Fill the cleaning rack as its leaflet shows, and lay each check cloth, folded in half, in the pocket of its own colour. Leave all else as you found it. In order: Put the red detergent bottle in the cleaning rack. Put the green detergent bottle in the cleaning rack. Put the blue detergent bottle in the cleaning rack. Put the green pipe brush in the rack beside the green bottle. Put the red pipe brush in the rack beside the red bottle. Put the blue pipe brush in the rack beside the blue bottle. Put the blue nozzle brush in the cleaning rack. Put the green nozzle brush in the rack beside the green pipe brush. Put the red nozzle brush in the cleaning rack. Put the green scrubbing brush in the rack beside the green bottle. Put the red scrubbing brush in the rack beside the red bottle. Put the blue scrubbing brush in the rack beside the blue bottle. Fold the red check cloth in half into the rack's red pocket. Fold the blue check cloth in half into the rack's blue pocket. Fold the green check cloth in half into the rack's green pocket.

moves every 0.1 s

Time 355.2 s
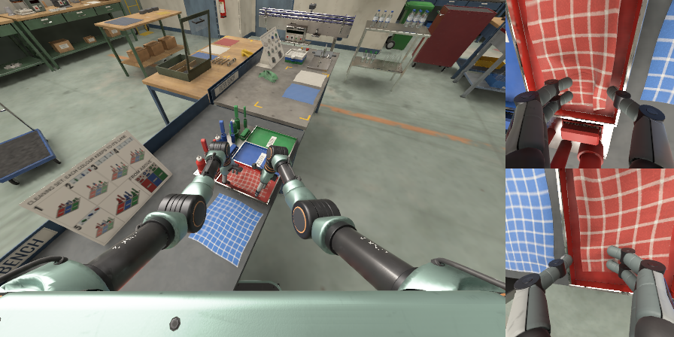C552 R510683358472595485541526587050t500466645i512533647m488533646e542607291 L473683377509599511457514411051t500534646i512467647m488467647e456605293 E500552

hold
hold
R500499499
R500498498 L500498498
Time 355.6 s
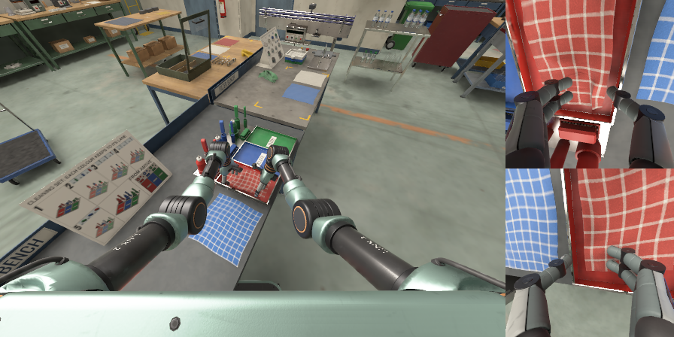C552 R510683358471594484541528587050t500466645i512533647m488533646e542606291 L473683376508599510458513410051t500534646i512467647m488467647e456606293 E500552

R499494496499501502500 L499494496
R499490494497501503500 L499490494
R500487494496500504500 L499486492
R501485495497499504500 L499486491499499500500
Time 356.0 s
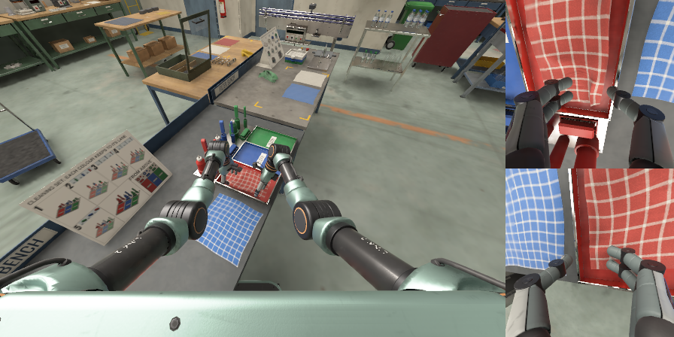C552 R509679356467593480540532586050t500466645i512533647m488533646e543607291 L473679375509599510458513410051t500534646i512467647m488467647e457609290 E500552

R505488499500496501500 L500488493498495500500
R508492503504492497500 L502492494497492500500
R510494506506489495500 L504495494497491500500
R511496507506489495500 L504497494496490500500
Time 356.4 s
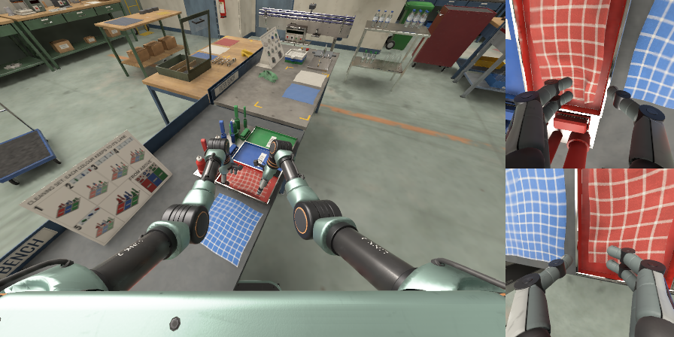C552 R512676357470593481534529589050t500466645i512533647m488533646e543607291 L473676373508599508465510407051t500534646i512467647m488467647e458610289 E500552

R512497508506489495500 L504497494496490500500
R512498508507490495500 L504497495496490500500
R512498508507490495500 L505498494496490500500
R512498507506490495500 L505497494497491500500
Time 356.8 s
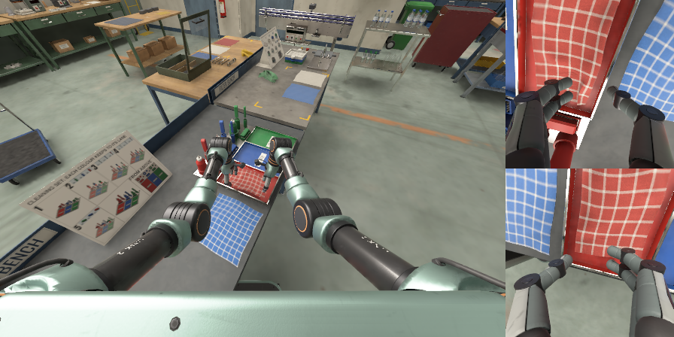C552 R518675362481597486519517597050t500466645i512533647m488533646e543606292 L475676370507600503481504402051t500534646i512467647m488467647e459608290 E500552

R513497508507490495500 L505497494497491500500
R513497508507490495500 L504498494496490500500
R511498507506491495500 L503498495496491500500
R509498506505492496500 L503498496497493500500
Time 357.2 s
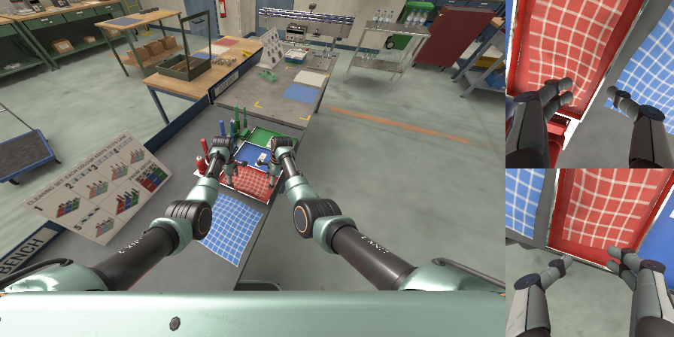C552 R523675366489599493506507600050t500466645i512533647m488533646e543607292 L477675368507600498495499400051t500534646i512467647m488467647e460607291 E500552

R506498503504494497500 L502498497498495500500
R504499501502496498500 L501498497499497500500
R502499500501498499500
L500499498500499500500
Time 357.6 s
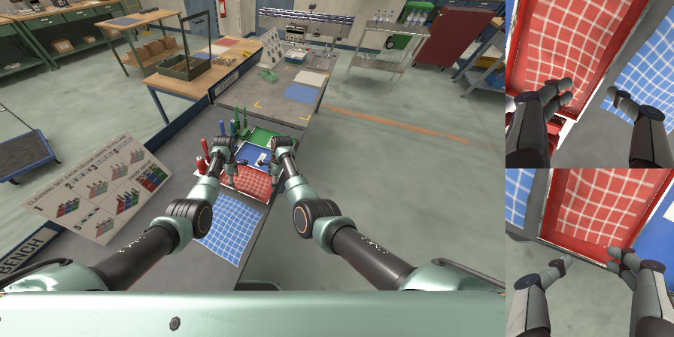C552 R525675368493600496499504600050t500466645i512533647m488533646e543607291 L478675368507600497500497400051t500534646i512467647m488467647e460607291 E500552

hold
hold
hold
B499497504
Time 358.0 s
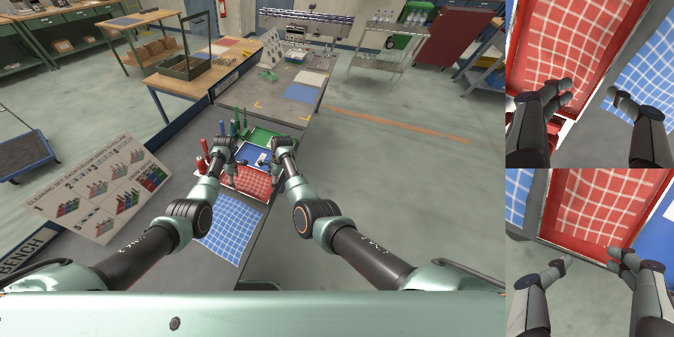C552 R525675368493600496500504600050t500466645i512533647m488533646e543607291 L478675368507600497500497400051t500534646i512467647m488467647e460607291 E500552

B498491512
B496484522
B495478531
B494472540
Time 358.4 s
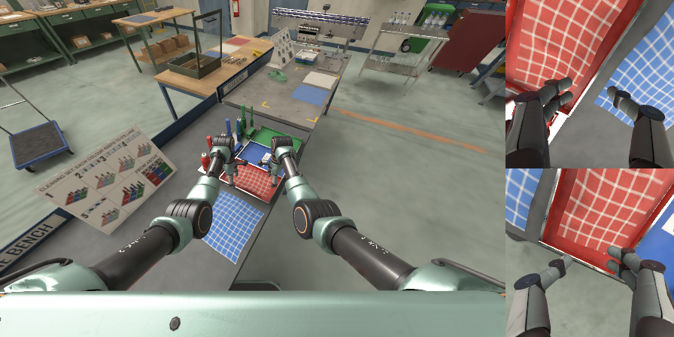C552 R525675367493600496500504600050t500466645i512533647m488533646e543607291 L478675368507600497500497400051t500534646i512467647m488467647e461607292 E500552

B493466547
B492460555
B491456562
B491452568
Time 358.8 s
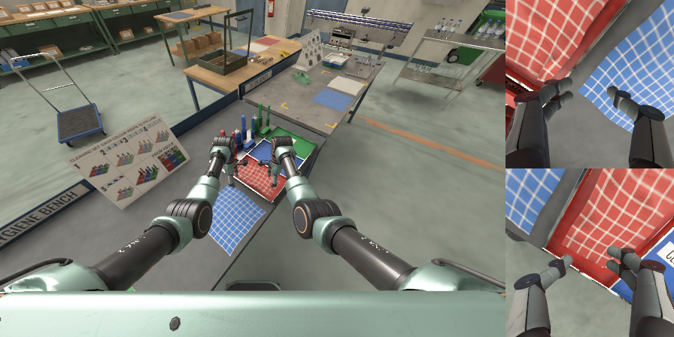C552 R525675368493600496500504600050t500466645i512533647m488533646e542607291 L478675368507600497500497400051t500534646i512467647m488467647e460607293 E500552

B491449571
B490445576
R501499499 B490443579
B489441582
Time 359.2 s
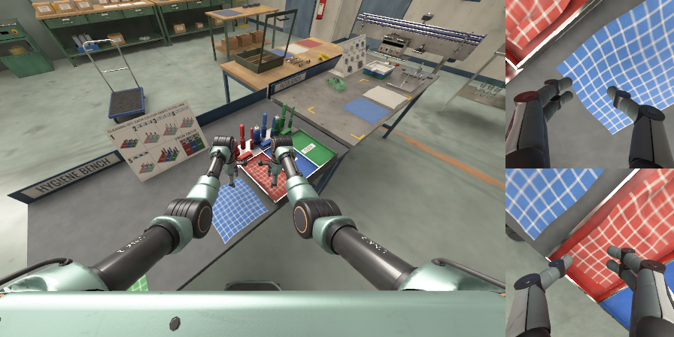C552 R525675368493600496500504600050t500466645i512533647m488533646e542607291 L478675368507600497500497400051t500534646i512467647m488467647e460607294 E500552

B489440584
B490441582
B490440583
B490443580
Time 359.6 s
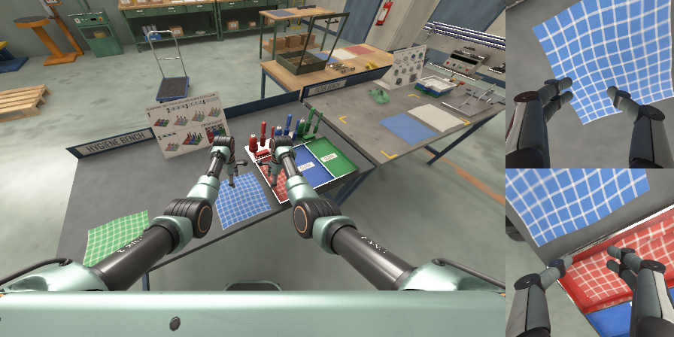C552 R525675368493600496500504600050t500466645i512533647m488533646e542607291 L478675368507600497500497400051t500534646i512467647m488467647e459607294 E500552

B490446577
B491448574
B491451568
B491456561
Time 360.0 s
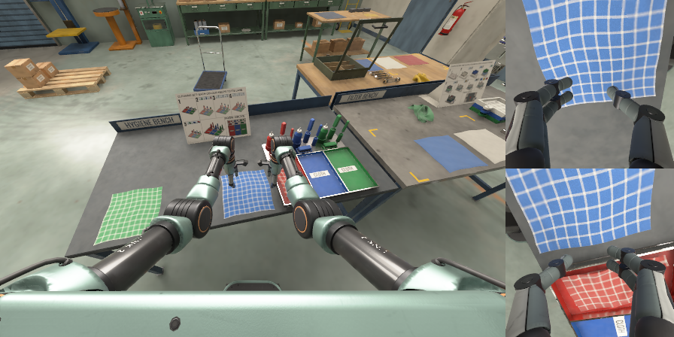C552 R525675368493600496500504600050t500466645i512533647m488533646e542607291 L477675368507600497500497400051t500534646i512467647m488467647e459606293 E500552

B492461555
B493465549
B494472540
L499499499 B495478532
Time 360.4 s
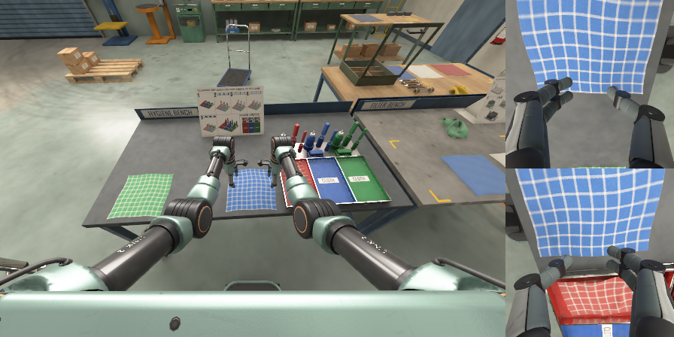C552 R525675368493600496500504600050t500466645i512533647m488533646e542607291 L477675368507600497500497400051t500534646i512467647m488467647e459607292 E500552

B496483524
B498490514
hold
hold
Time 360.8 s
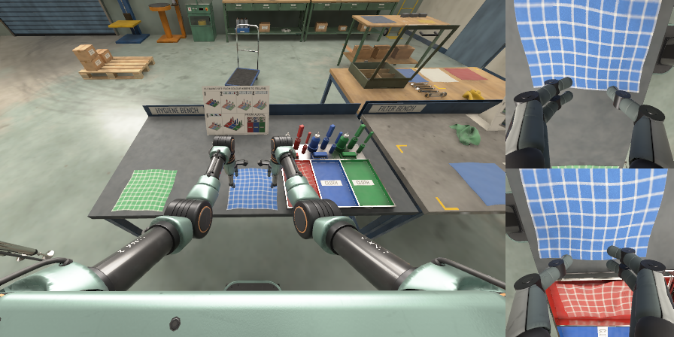C552 R525675368493600496500504600050t500466645i512533647m488533646e542607292 L477675368507600497500497400051t500534646i512467647m488467647e460607291 E500552

hold
hold
hold
hold
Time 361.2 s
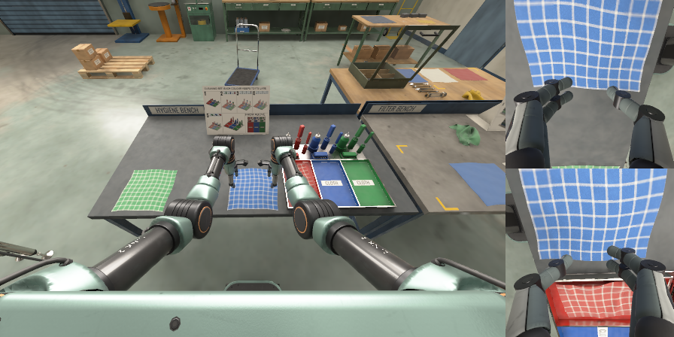C552 R525675368493600496500504600050t500466645i512533647m488533646e543607291 L478675368507600497500497400051t500534646i512467647m488467647e460607291 E500552

R501508498501500499500t500495500i500505500m500505500 L501507498501500501500t500505500i500495500m500495500
R501517498501500498500t500491500i500509500m500509500 L501517499501500502500t500509500i500491500m500491500
R501521498501500497500 L501521499501501503500
R501520499502501497500 L501520499502501503500
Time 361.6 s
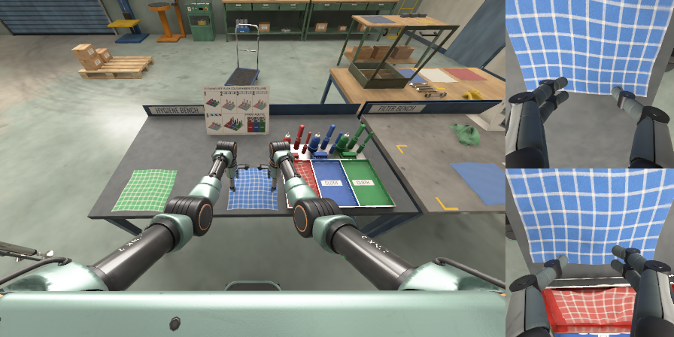C552 R526682367496600498500502600066t500458645i512541647m488540647e543606292 L478682368504600498500498400066t500542646i512459647m488459647e461605292 E500552

R501520499503501498500 L501520498503500502500
R501518498502500498500 L501519498502500502500
R501510498 L500511498
hold
